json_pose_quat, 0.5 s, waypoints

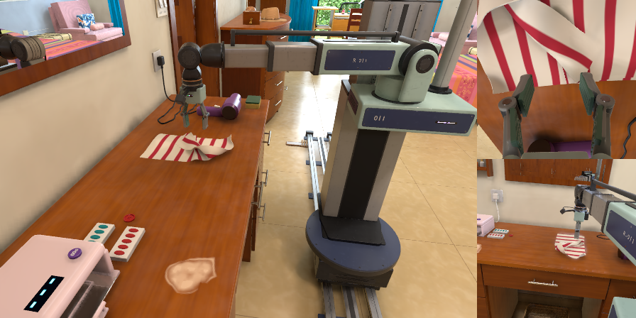R 214 -678 82, 0 1 -100, -9 -100 -1, 57. Base. Camera 1110 -388 505, -85 -13 -52, -16 99 1
{"arm": {"position": [0.214, -0.678, 0.082], "rotation": [0.004, -0.999, 0.044, 0.000], "gripper": 0.057}, "base": [0.000, 0.000, 0.000]}

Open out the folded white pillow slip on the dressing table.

{"arm": {"position": [0.236, -0.724, 0.110], "rotation": [0.002, -0.992, 0.125, 0.002]}}
